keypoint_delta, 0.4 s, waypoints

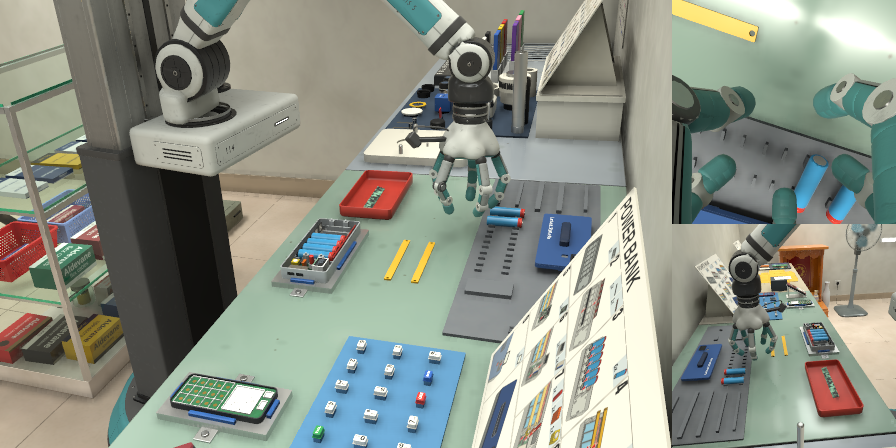R 203 513 1116, -3 100 -7, 82 7 57, 68, tips 0 -42 146, 40 -13 147, 25 34 147, -25 35 147, -40 -13 146. Base. Camera 1343, -3 44 90, 100 7 0

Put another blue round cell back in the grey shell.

R562510504499502500507499505t500500500i500500500m500500500r500500500l500500500 B500500500
